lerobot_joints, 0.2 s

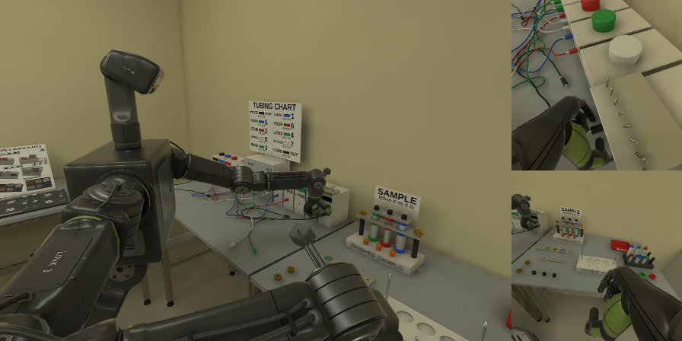R joints 72 91 -71 103 118 -55 -3, 427 -374 1068, -11 42 -90, 97 26 0, 17, tips 17 24 107, 17 69 107, 6 43 74, -10 40 66, -21 39 60. L joints 64 17 -37 35 18 -84 140, 685 354 897, 54 -11 -83, 48 -77 42, 18, tips 17 -24 107, 17 -69 108, 6 -43 68, -10 -41 58, -22 -41 53. Torso joints 471. Base. Camera 236 -713 1445, 14 95 -28, 99 -15 -1
{"right_j1.pos": 72.5, "right_j2.pos": 90.6, "right_j3.pos": -71.0, "right_j4.pos": 102.6, "right_j5.pos": 118.0, "right_j6.pos": -55.3, "right_j7.pos": -2.7, "right_grip.pos": 18, "right_thumb_x.pos": 17.1, "right_thumb_y.pos": 24.3, "right_thumb_z.pos": 106.6, "right_index_x.pos": 17.0, "right_index_y.pos": 69.3, "right_index_z.pos": 107.5, "right_middle_x.pos": 6.5, "right_middle_y.pos": 43.3, "right_middle_z.pos": 73.8, "right_ring_x.pos": -9.9, "right_ring_y.pos": 40.4, "right_ring_z.pos": 65.9, "right_little_x.pos": -21.4, "right_little_y.pos": 38.7, "right_little_z.pos": 59.7, "left_j1.pos": 63.9, "left_j2.pos": 17.1, "left_j3.pos": -37.3, "left_j4.pos": 35.0, "left_j5.pos": 17.6, "left_j6.pos": -84.5, "left_j7.pos": 140.4, "left_grip.pos": 19, "left_thumb_x.pos": 17.3, "left_thumb_y.pos": -23.5, "left_thumb_z.pos": 107.3, "left_index_x.pos": 16.9, "left_index_y.pos": -69.4, "left_index_z.pos": 107.7, "left_middle_x.pos": 6.4, "left_middle_y.pos": -43.4, "left_middle_z.pos": 67.5, "left_ring_x.pos": -10.0, "left_ring_y.pos": -41.1, "left_ring_z.pos": 58.5, "left_little_x.pos": -22.2, "left_little_y.pos": -40.8, "left_little_z.pos": 52.7, "t1.pos": 471.4, "forward.pos": 0.0, "left.pos": 0.0, "turn_left.pos": 0.0}

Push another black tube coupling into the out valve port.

{"right_j1.pos": 72.5, "right_j2.pos": 90.7, "right_j3.pos": -71.0, "right_j4.pos": 102.7, "right_j5.pos": 118.0, "right_j6.pos": -55.3, "right_j7.pos": -2.7, "right_grip.pos": 18, "right_thumb_x.pos": 16.9, "right_thumb_y.pos": 24.0, "right_thumb_z.pos": 107.3, "right_index_x.pos": 16.5, "right_index_y.pos": 69.1, "right_index_z.pos": 107.3, "right_middle_x.pos": 5.7, "right_middle_y.pos": 43.6, "right_middle_z.pos": 73.2, "right_ring_x.pos": -9.9, "right_ring_y.pos": 40.4, "right_ring_z.pos": 65.6, "right_little_x.pos": -20.9, "right_little_y.pos": 38.8, "right_little_z.pos": 59.1, "left_j1.pos": 62.3, "left_j2.pos": 19.0, "left_j3.pos": -36.8, "left_j4.pos": 40.6, "left_j5.pos": 17.9, "left_j6.pos": -87.8, "left_j7.pos": 141.0, "left_grip.pos": 18, "left_thumb_x.pos": 17.2, "left_thumb_y.pos": -24.0, "left_thumb_z.pos": 107.5, "left_index_x.pos": 16.9, "left_index_y.pos": -70.3, "left_index_z.pos": 107.2, "left_middle_x.pos": 6.4, "left_middle_y.pos": -43.4, "left_middle_z.pos": 73.5, "left_ring_x.pos": -10.0, "left_ring_y.pos": -40.1, "left_ring_z.pos": 61.5, "left_little_x.pos": -22.1, "left_little_y.pos": -40.7, "left_little_z.pos": 55.1, "t1.pos": 471.4, "forward.pos": 0.2, "left.pos": 0.2, "turn_left.pos": 0.0}
